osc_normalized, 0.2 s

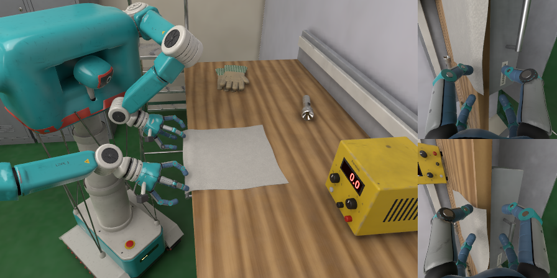R 509 -21 819, 58 60 -55, -78 22 -59, 68, tips 0 -41 123, 41 0 123, 0 41 123, -41 0 123. L 332 154 816, 59 60 -55, 23 -77 -59, 68, tips 0 41 123, 41 0 123, 0 -41 123, -41 0 123. Camera 935 -406 1413, -51 62 -60, 77 64 0

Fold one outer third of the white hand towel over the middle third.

[0.080, 0.095, -0.009, 0.000, 0.000, 0.000, -0.08, 0.000, 0.000, 0.000, 0.000, 0.000, 0.000, 0.000, 0.000, 0.000, 0.000, 0.000, 0.000, 0.080, 0.095, -0.002, 0.000, 0.000, 0.000, -0.08, 0.000, 0.000, 0.000, 0.000, 0.000, 0.000, 0.000, 0.000, 0.000, 0.000, 0.000, 0.000]
